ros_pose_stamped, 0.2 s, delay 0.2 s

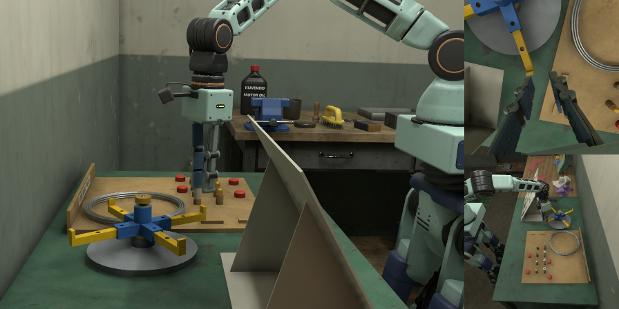R 570 91 971, 2 1 -100, 47 -88 0, 28. Base. Camera 640 1147 1249, -11 -97 -21, -99 11 4
pose: {position: {x: 0.5702, y: 0.0909, z: 0.9707}, orientation: {x: -0.970, y: -0.245, z: -0.011, w: 0.002}}
gripper: {position: 0.0283}
base: {forward: 0.0000, left: 0.0000, turn_left: 0.000}

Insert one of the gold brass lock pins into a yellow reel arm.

pose: {position: {x: 0.5468, y: 0.0339, z: 0.9725}, orientation: {x: -0.977, y: -0.213, z: -0.029, w: 0.004}}
base: {forward: -0.0002, left: -0.0001, turn_left: 0.000}
